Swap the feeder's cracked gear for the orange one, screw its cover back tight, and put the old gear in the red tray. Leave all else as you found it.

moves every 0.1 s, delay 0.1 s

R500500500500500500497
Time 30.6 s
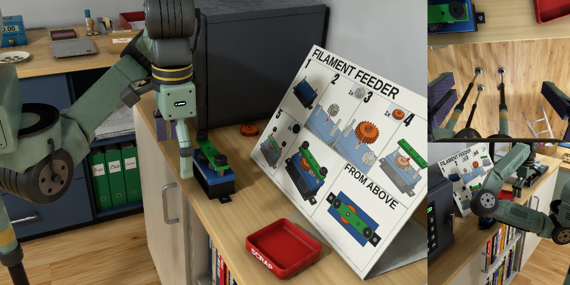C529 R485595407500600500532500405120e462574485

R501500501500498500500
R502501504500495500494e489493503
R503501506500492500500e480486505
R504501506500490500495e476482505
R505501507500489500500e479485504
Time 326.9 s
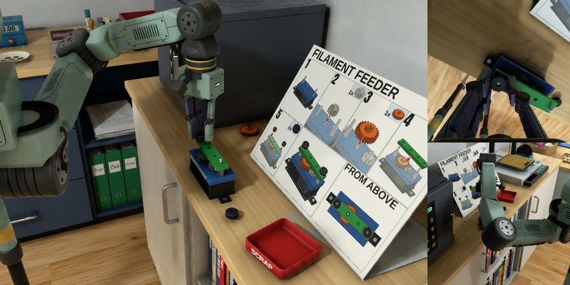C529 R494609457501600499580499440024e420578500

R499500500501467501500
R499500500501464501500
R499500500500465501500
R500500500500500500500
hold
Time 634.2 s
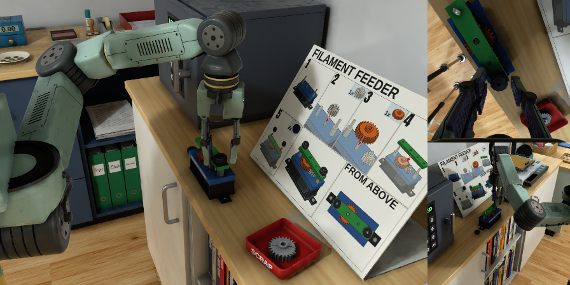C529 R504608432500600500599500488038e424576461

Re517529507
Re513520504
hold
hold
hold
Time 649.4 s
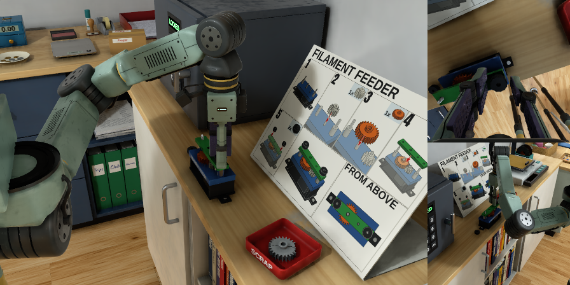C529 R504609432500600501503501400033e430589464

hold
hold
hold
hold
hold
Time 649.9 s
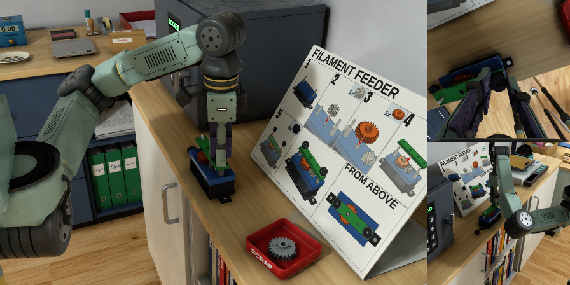C529 R504609432500600501503501400024e430589464

hold
hold
hold
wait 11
R500500500500500500515
R500500500500500500514
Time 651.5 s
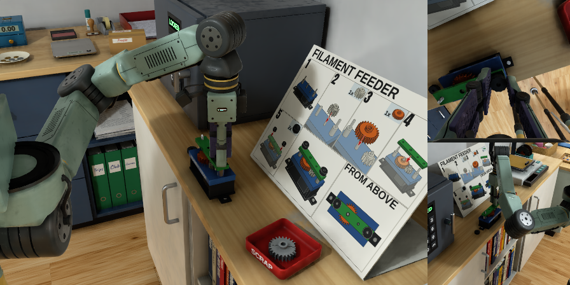C529 R504609432500600501503501400024e430588464

hold
hold
hold
hold
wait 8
R500500500500493500500
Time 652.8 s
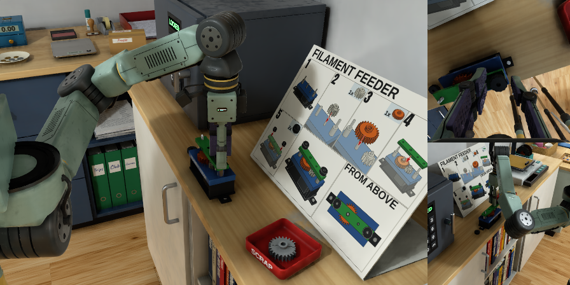C529 R504609432500600501503501400038e430588464

R500500500500481500500
R500500500500472500500
R500500500500469500500
R500500500500468499500
R500500500500469499500
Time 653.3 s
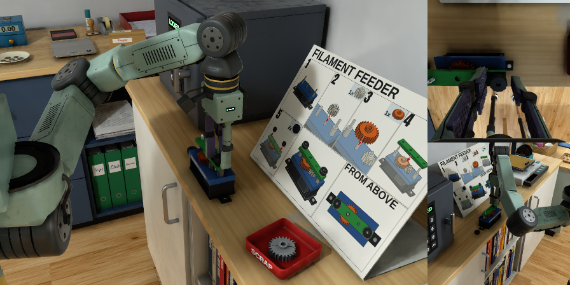C529 R504609432500600501544501410038e428584463

R499500500500470500500
R500500500499469500500
R500499500500469499500
R500499500500476499500
R500500500500488500500
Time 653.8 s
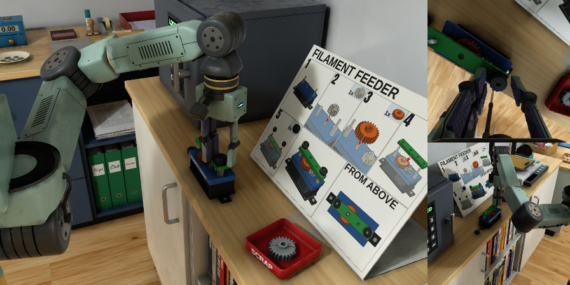C529 R504609432500600501585501448038e424577461

hold
hold
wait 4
R500500500500500500462
hold
hold
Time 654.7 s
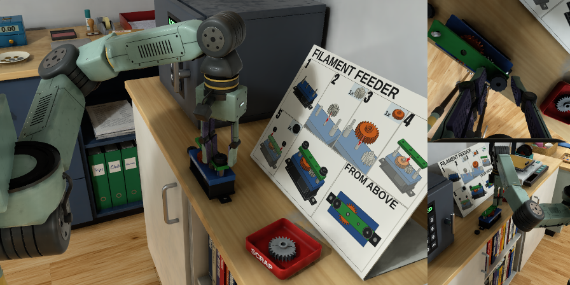C529 R504609432500600501588501453037e424576461

hold
hold
hold
hold
hold
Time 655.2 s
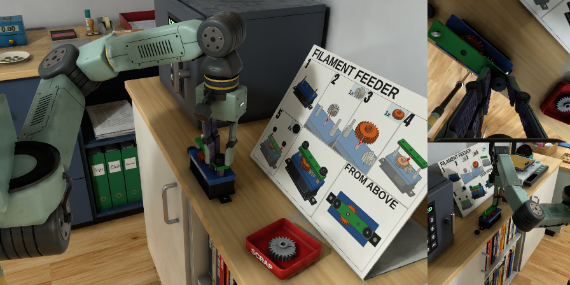C529 R504609432500600501588501453024e424576461

hold
hold
hold
hold
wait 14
R500500500500504500500
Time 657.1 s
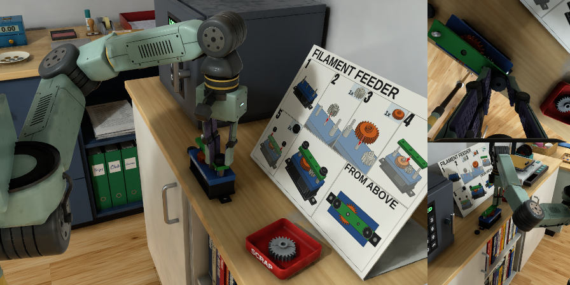C529 R504609432500600501588501453023e424576461

R500500500499510500500
R500500500499514499500
R500500500500515500500
R500500500500515500500
R500500500500516500500
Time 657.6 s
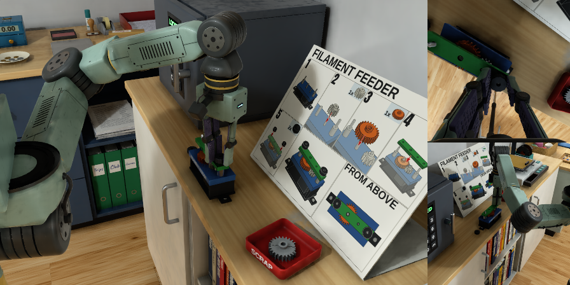C529 R504609432500600501578501438023e425579462

R500500500500516500500
R500500500500515500500
R500500500500515500500
R501500500500515500500
R501500500500515500500
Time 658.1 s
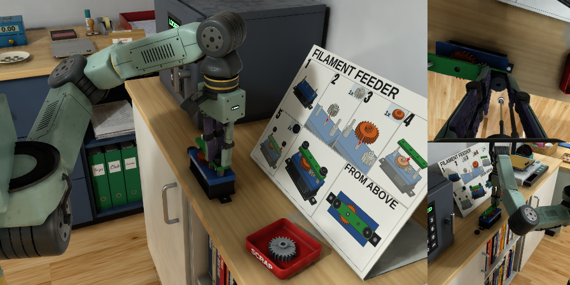C529 R504609432500600501557501418023e427583463

R500500500500516500500
R500500501500516500500
R500500500500515500500
R500500500500515500500
R500500500500516500500
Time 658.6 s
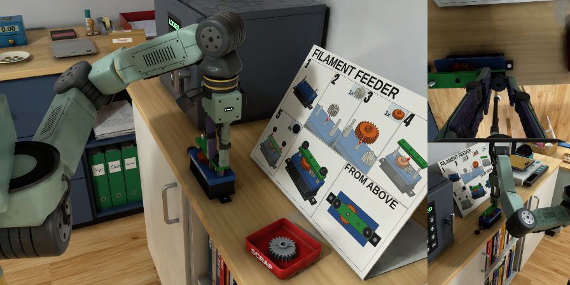C529 R504609432501600501531501405023e429587464

R500500500500515500500
R500500501500515501500
R500500501500512501500
hold
R500500500500501500500
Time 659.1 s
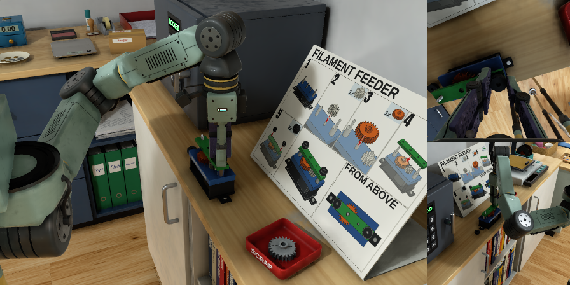C529 R504609432500600501504501400023e431590464

hold
hold
R500500500500500500514
hold
hold
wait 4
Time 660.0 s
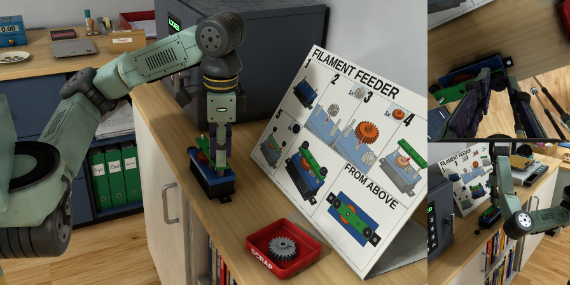C529 R504609432501600501503501400028e431590464

hold
hold
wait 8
R500500500500493500500
R500500500500481500500
R500500500500472500500
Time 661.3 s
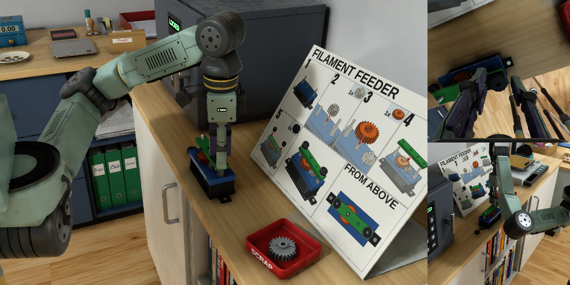C529 R504609432500600501507501400038e431590464

R500500500500469500500
R500500501500469499500
R500500501500470499500
R500499500500469499500
R499500500499469500500
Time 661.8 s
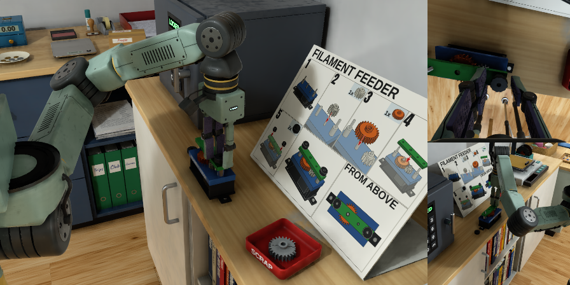C529 R504609432500600502558501419038e427583463

R499500500499469500500
R500500500500476500500
R501500499500489500500
hold
R500500500
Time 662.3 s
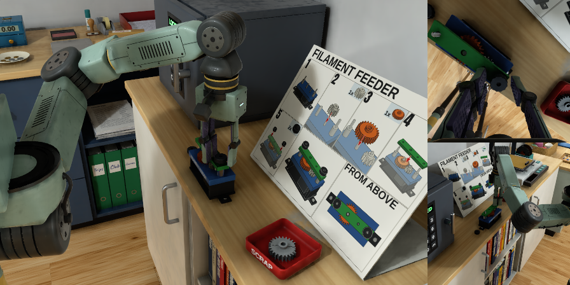C529 R504609432500600501588501452038e425578461

hold
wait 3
R500500500500500500462
hold
hold
hold
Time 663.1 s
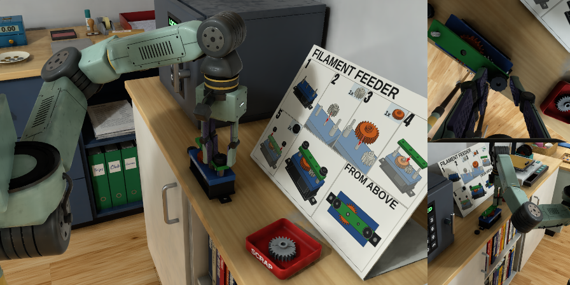C529 R504609432500600501588501452031e425578461

hold
hold
hold
hold
hold
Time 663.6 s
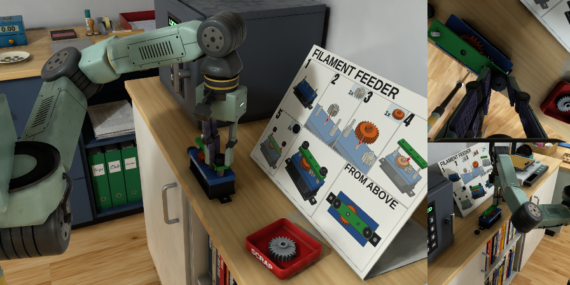C529 R504609432500600501588501452024e425578461

hold
hold
hold
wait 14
R500500501500507499500
R500500501500519499500
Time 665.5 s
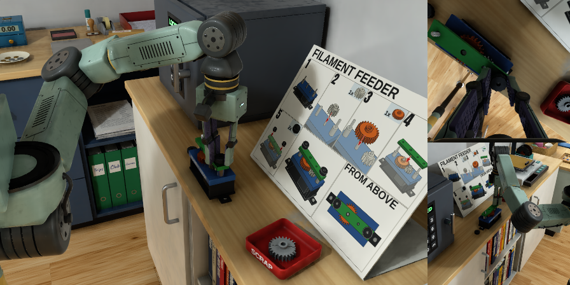C529 R504609432500600501588501452024e425578461

R500500500500528500500
R500500500500530500500
R500500500500531500500
R500500500500531500500
R500500500500531500500
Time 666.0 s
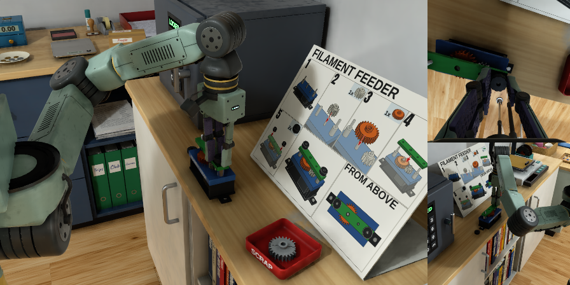C529 R504609432500600501556501417024e428585463

R500500501500530500500
R500500500500531500500
R500500500500524500500
R500500500500512500500
hold
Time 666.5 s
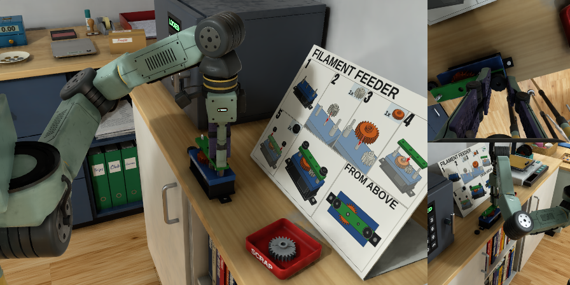C529 R504609432501600501505501400024e431591464

hold
R500500500500500500515
R500500500500500500514
hold
hold
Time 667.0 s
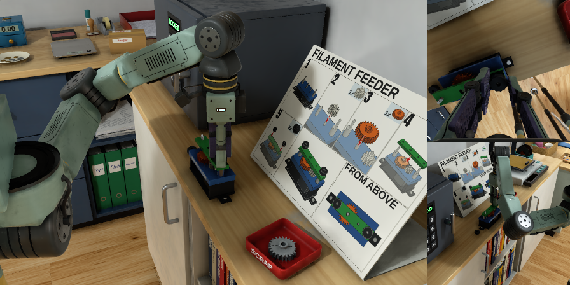C529 R504609432501600501502501400030e431591464

hold
hold
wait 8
R500500500500493500500
R500500500500481500500
R500500500500472500500
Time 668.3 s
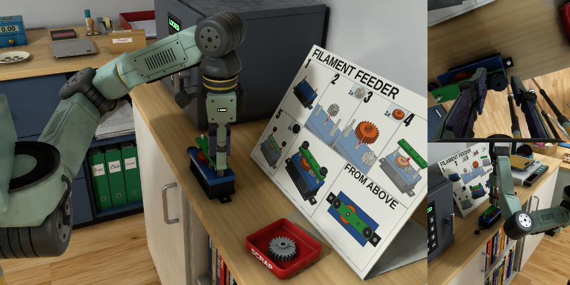C529 R504609432501600501510501401038e431590464

R500500500500469500500
R500500501500469499500
R500500501500470499500
R500500500500469500500
R500499500500469500500
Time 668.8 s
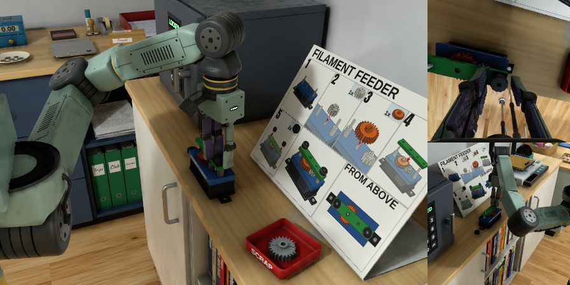C529 R504609432501600502563501422038e427584463

R500500500499469499500
R500500500499476499500
R500500500500488500500
hold
hold
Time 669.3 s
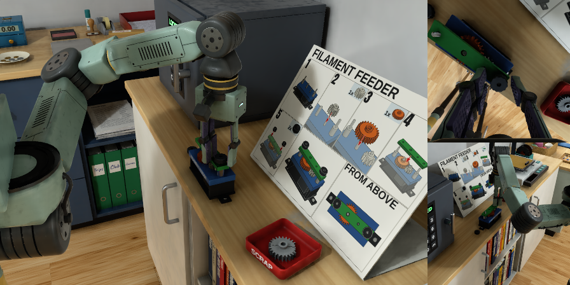C529 R504609432500600501588500453038e425578462

hold
hold
hold
hold
R500500500500500500462
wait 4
